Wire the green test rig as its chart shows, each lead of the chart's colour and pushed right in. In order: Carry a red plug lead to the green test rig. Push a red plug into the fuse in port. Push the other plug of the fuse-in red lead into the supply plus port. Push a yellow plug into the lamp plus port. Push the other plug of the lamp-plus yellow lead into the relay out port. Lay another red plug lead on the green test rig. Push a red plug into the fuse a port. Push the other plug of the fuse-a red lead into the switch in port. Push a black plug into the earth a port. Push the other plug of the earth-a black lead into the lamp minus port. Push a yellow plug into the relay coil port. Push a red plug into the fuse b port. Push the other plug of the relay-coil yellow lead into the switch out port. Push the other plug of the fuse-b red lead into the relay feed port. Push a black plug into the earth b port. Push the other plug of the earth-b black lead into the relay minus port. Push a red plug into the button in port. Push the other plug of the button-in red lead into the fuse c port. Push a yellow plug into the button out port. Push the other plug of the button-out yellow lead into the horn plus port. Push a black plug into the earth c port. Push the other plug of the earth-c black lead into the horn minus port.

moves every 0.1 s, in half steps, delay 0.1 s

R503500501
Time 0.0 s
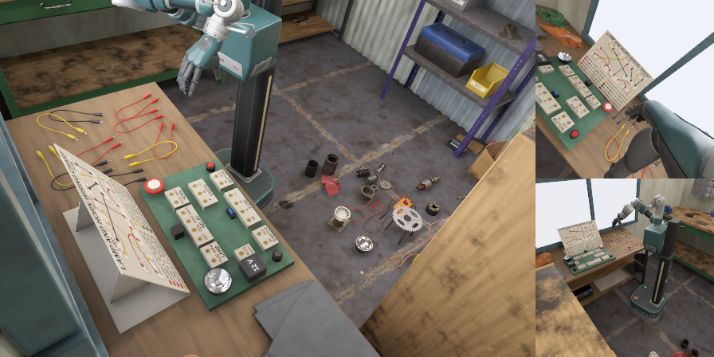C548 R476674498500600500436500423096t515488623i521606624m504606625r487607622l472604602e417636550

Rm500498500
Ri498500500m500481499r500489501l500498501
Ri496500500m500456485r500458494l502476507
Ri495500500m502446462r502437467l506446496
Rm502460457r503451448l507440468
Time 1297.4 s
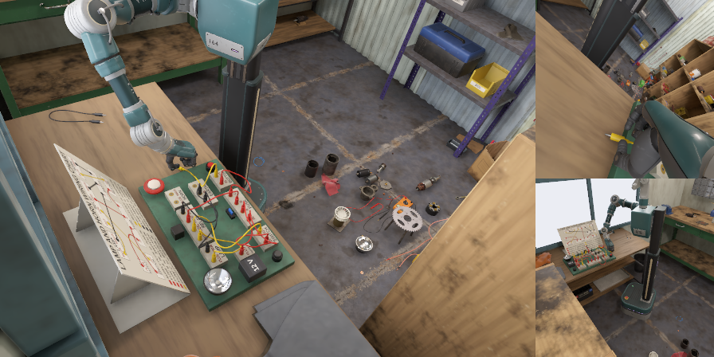C548 R462744478506600493581500558009t518530607i518564608m506543574r490541566l479539560e405631496

R502506495
R502508495501504502500e489520506
R503508497
R501506497500502500500
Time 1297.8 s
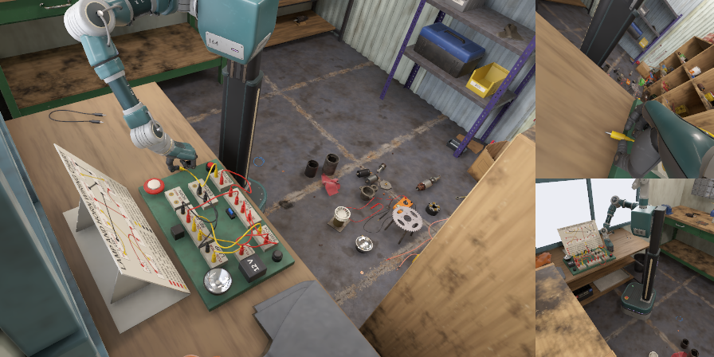C548 R462746477505600493583500556009t518530607i518564608m506543574r490541566l479539560e404633497

R499506498500502500500e491516505
R502510499
R503512501e491522505
R504510501
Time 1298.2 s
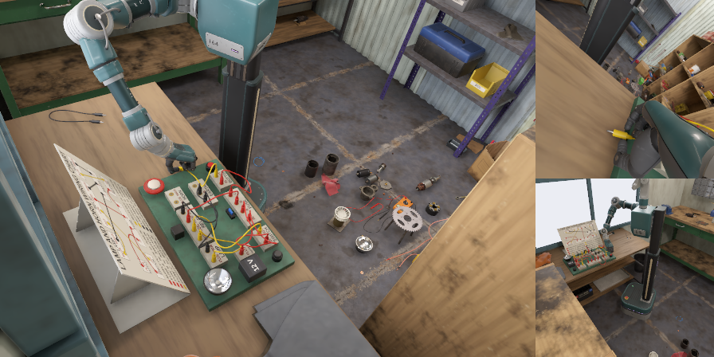C548 R462747477505600493583500555009t518530607i518564608m506543574r490541566l479539560e403636498

R504508501e493518504
hold
R503502501t499500500
hold
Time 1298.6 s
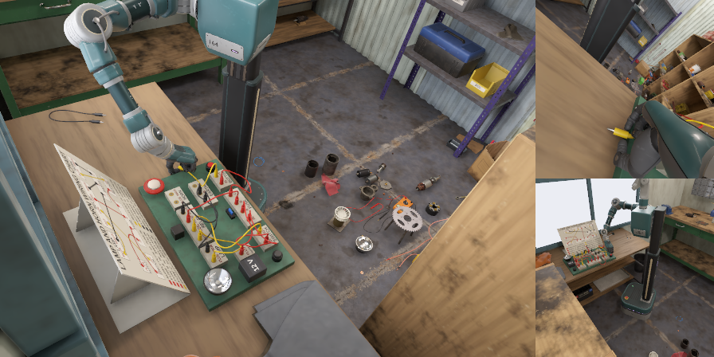C548 R462749477505600493583500555009t518530607i518564608m506543574r490541566l479539560e402639498

hold
Rt499501500i500499500
Rt500505500i501494500
hold
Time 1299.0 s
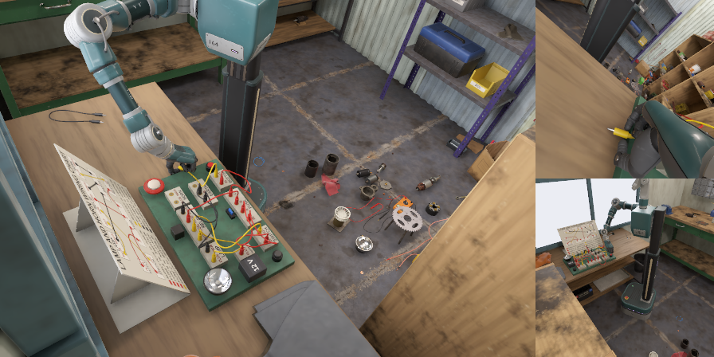C548 R462749477505600493583500555008t518530607i518563608m506543574r490541566l479539560e402639498

Ri501494500
Ri500494500
Rt499499499i500497499
Rt500504497i501494496m500500498r500500498l500500498
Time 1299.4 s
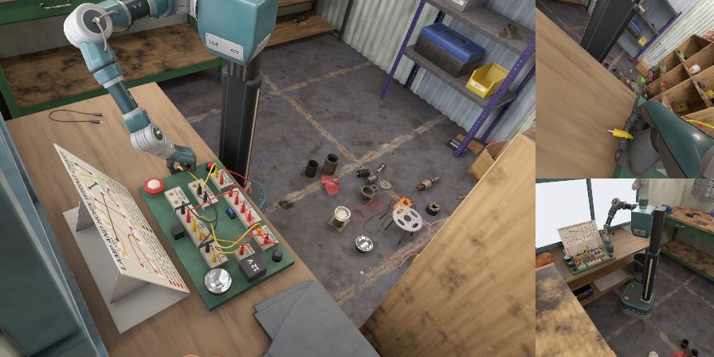C548 R462749477505600493583500555002t518534607i518557609m506543574r490541566l479539560e402639498

Rt500507496i501492495m500500497r500500497l501500497
Rt500504498i501495497m500500497r500500497
Rt500504499i501496498m500500497r500500497l501501497
Rm500500497r500500497
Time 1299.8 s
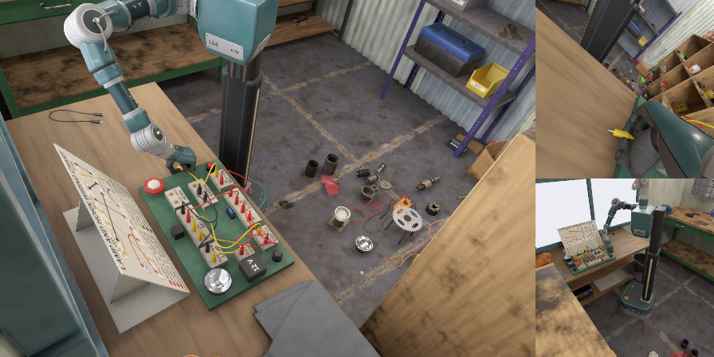C548 R462749477505600493583500555001t518534606i519556608m507543571r490541563l479539557e402639498

Rm500500497l500500498
Rm500500497r500500497l500500498
hold
R503496501m500500497r500501497l500501498
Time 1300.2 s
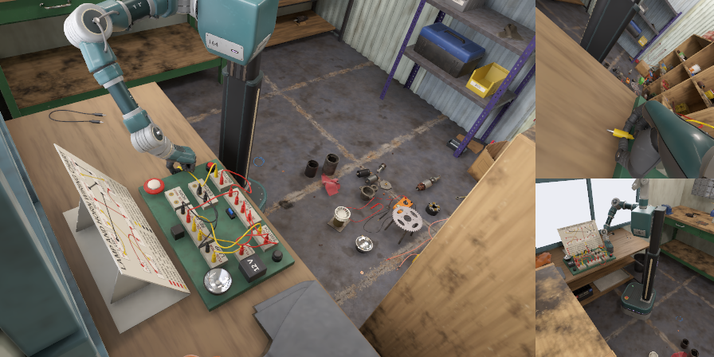C548 R462749477505600493583500555001t518534606i519556608m507544567r490540559l479540554e402639498

R503492503e493502504
R501490504
R499490504m500501499r500501499l500501499e488504508
R499486504
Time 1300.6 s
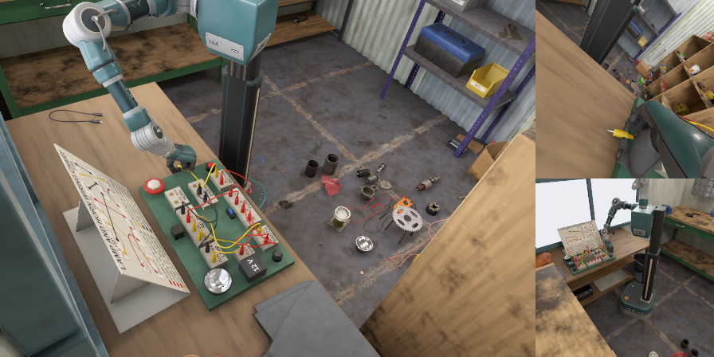C548 R462747477505600493583500555001t518534606i519556608m507544565r490541557l479541552e401639499

R499482504e485500511
R501478502
R499476503
R500468500
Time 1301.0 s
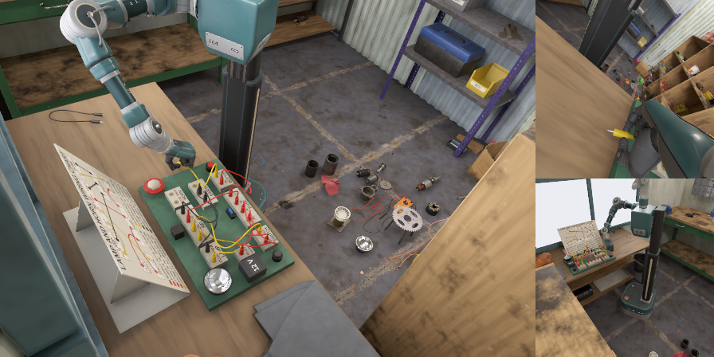C548 R462744478505600493583500555001t518534606i519556608m507545564r490542557l478542552e398638501

R500464500500502500500
R500456500
R498448501499504498500
R497440497499504498500
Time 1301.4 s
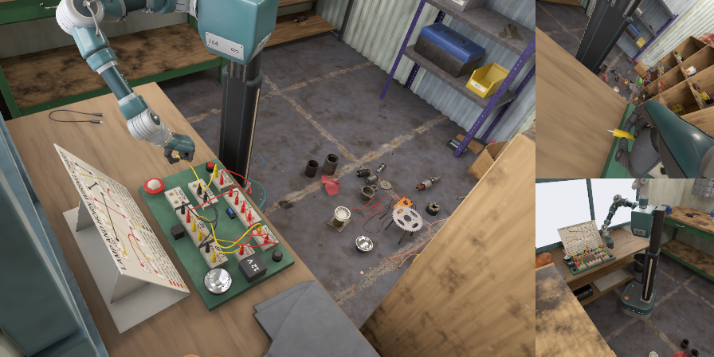C548 R461734478505600493584500554001t518534606i519556608m507545564r490542557l478542552e396630504

R496436493498504501500
R495432487497506499500
R497428484495508498500
R497424473490512495500
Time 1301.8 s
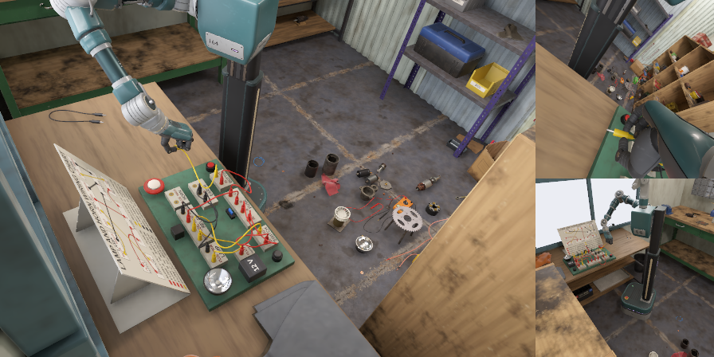C548 R460722476506599491586500551001t518534606i519556608m507545564r490542557l478542552e394623507

R502418461483518493500
R507420447478522491500
R510428437477522489500
R515450432475520489500
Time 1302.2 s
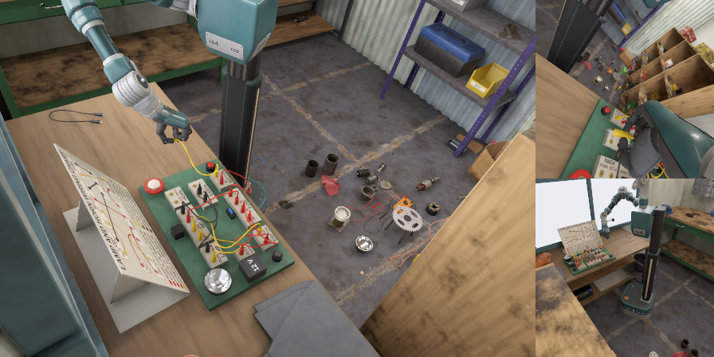C548 R460706466509597477592501540001t518534606i519556608m507545564r490542557l478542551e390615514

R515472432471520491500
R522492433467518490500i501495498m500500499r500501499
R527502432465518491500t501506497i501494497
R530506433463518491500i501493497
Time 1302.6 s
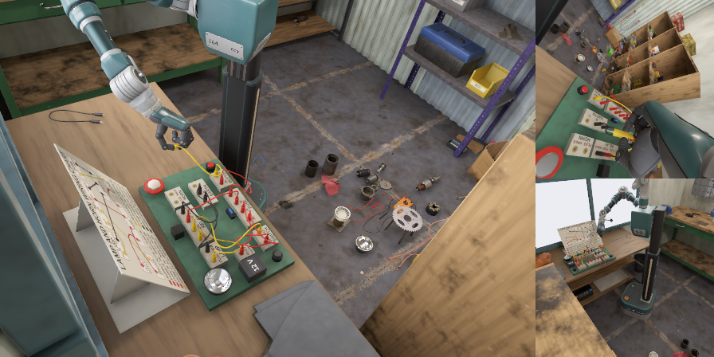C548 R463700451511589457596501527001t518534606i519556608m507545564r490543556l478542551e389615516

R529506437464518493500t501507496i501492496
R519506451466518493500t500508496
R508508468466516493500t501509496i502491495
R496520482468516492500t501510496i502490495
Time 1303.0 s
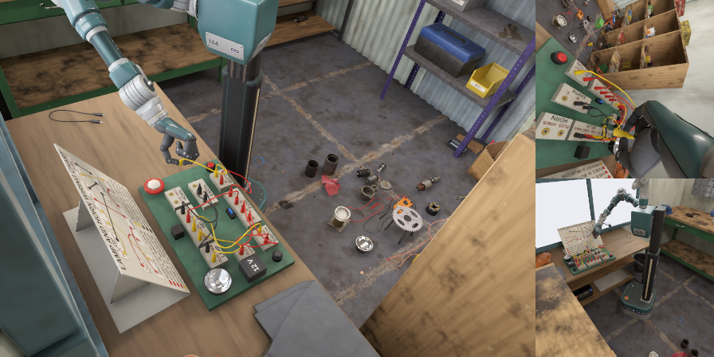C548 R468701438509576436599500514001t518534606i519556608m507545563r490543556l478542551e391619512

R491536492471516491500t501509496i501491495l500500499
R490552495473516490500t501508497i500492496
R490560495476514491500t501507497m500501499
R493560498479512494500t501505498i501495497
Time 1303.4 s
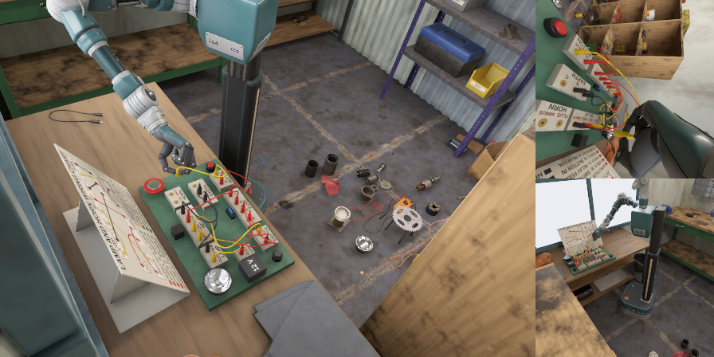C548 R465709435505561421600495503001t517534606i519555608m507545563r490543556l478542551e387630514

R496556501482508496500l500500501
R501548504486506496500m500500501e493578517
R501544504491502499500
R503536503494500500500
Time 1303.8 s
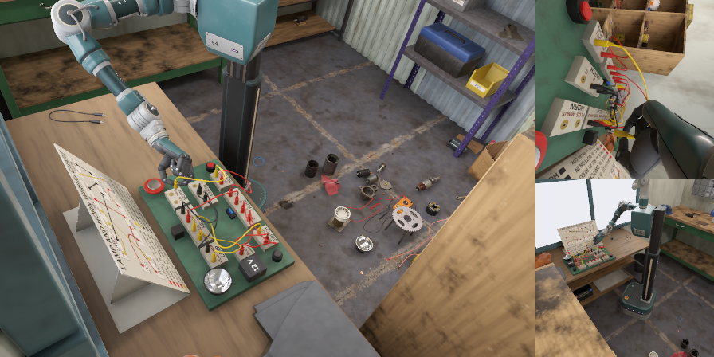C548 R464719435502552414600492498001t518534606i519556608m507545563r490543556l478542551e384648517

R502532506494500500500
R500526506
R500522506496500501500
R501518504
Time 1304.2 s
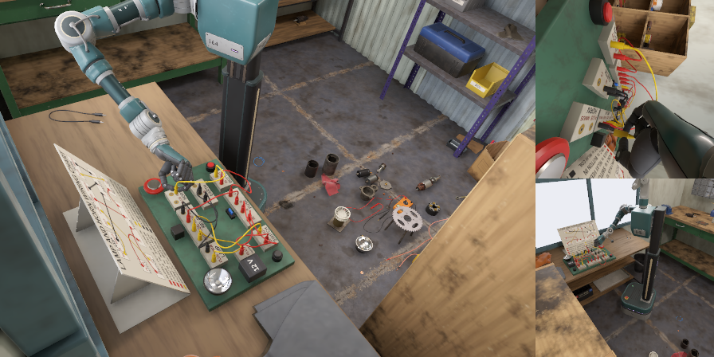C548 R464726436502549413600492498001t518534606i519556608m507545563r490543556l478542551e384658520

R503516501498500501500
R503514501497500499500e503520508
R503512503
R503508503498500501500
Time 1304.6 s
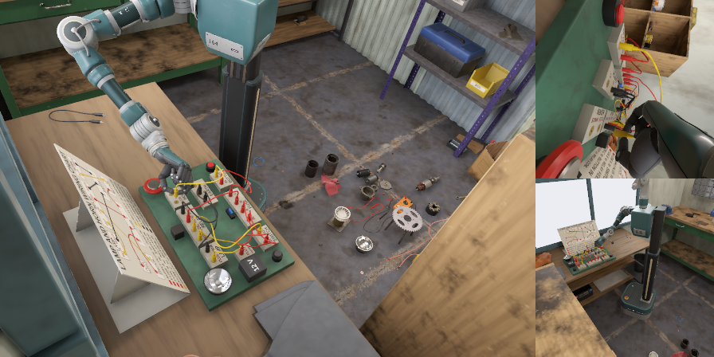C548 R463729436502547412600492498001t518534606i519556608m507545563r490543556l478542551e384662521

hold
hold
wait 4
R504498501
hold
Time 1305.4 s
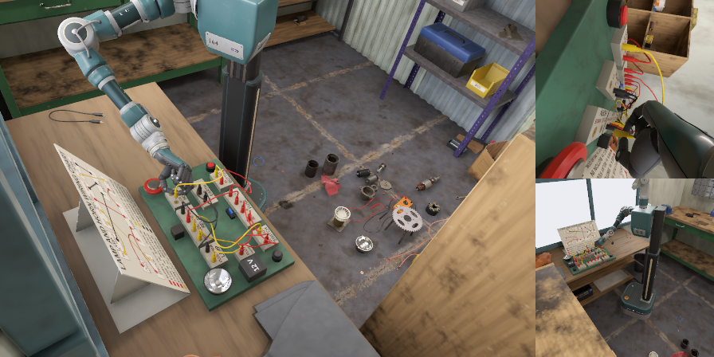C548 R463730436502547412600493498001t518534606i519556608m507545563r490543556l478542551e384663521

hold
hold
R501502502497500499500
R501506504495500498500
R499510504493500498500
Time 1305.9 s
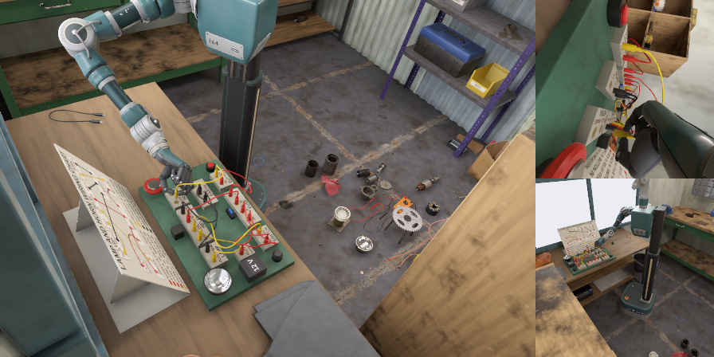C548 R463730436502545411600492498001t518534606i519556608m507545563r490543556l478542551e384665523

R500508506493500498500
hold
R501502502498500501500
hold
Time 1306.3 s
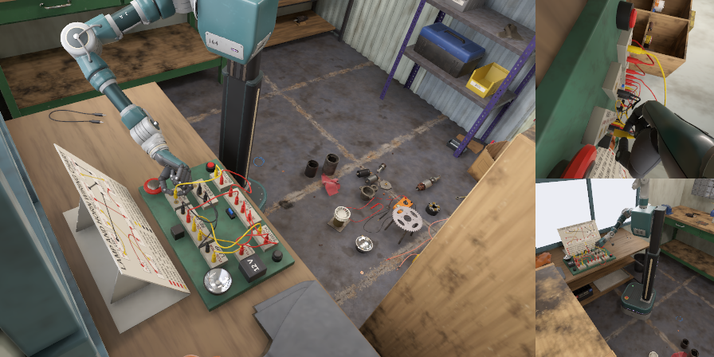C548 R463732437503543410600491499001t518534606i519556608m507545563r490543556l478542551e384669525

R504498501
hold
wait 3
R504498501
R506498500
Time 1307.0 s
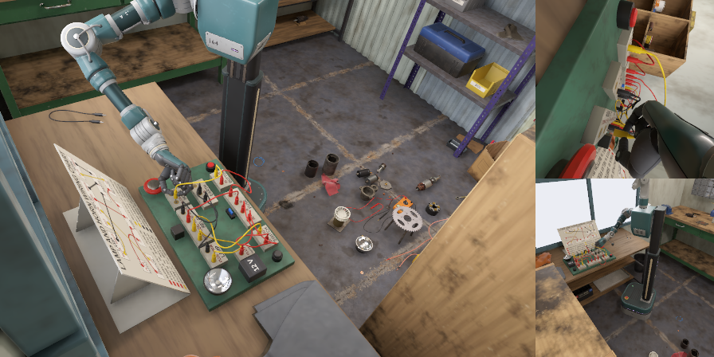C548 R463731437503542409600491499001t518534606i519556608m507545563r490543556l478542551e384668525

R506498500
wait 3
R504500501
R505502502
hold
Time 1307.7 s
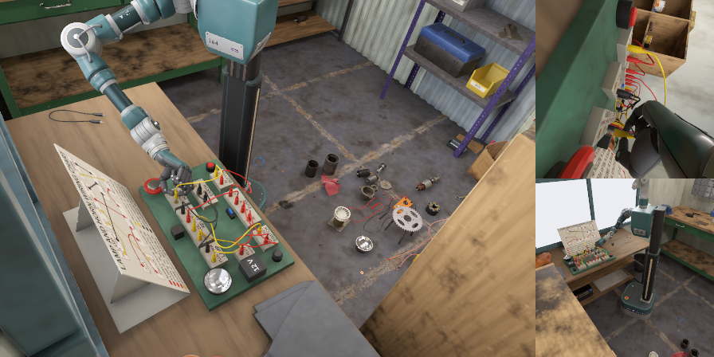C548 R463731436503542409600491499001t518534606i519556608m507545563r490543556l478542551e384668525

R503502501
R502502499
R502502499
hold
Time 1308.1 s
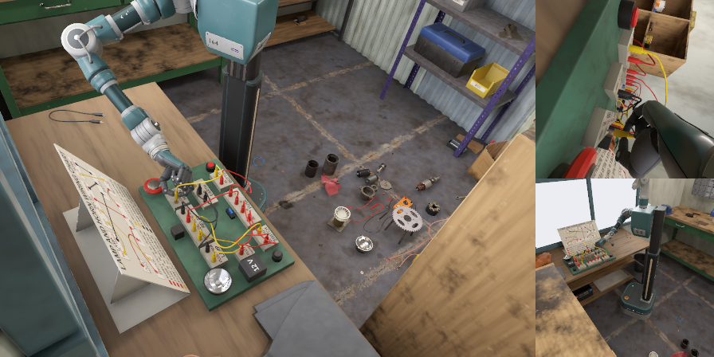C548 R463732436503542409600491499001t518534606i519556608m507545563r490543556l478542551e385669525

R504502501
hold
hold
R503502503
